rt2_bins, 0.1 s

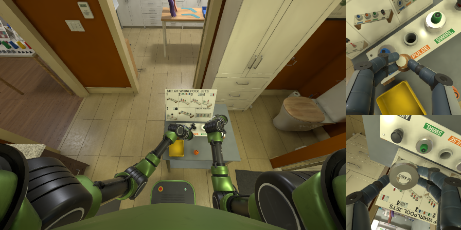R 552 -296 233, 52 -8 -85, -36 88 -30, 48, tips 0 -33 144, 12 33 146, -12 32 146. L 510 -117 139, 56 -22 -80, -60 -77 -21, 14, tips 0 15 144, 12 -16 146, -12 -16 146. Base. Camera 103 0 1005, 54 1 -84, 1 -100 0

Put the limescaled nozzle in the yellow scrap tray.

0 128 128 128 128 128 128 187 128 128 128 128 128 128 128 128 128 115 141 127 128 128 129 255 128 128 128 128 128 128 128 128 128 128 128 128
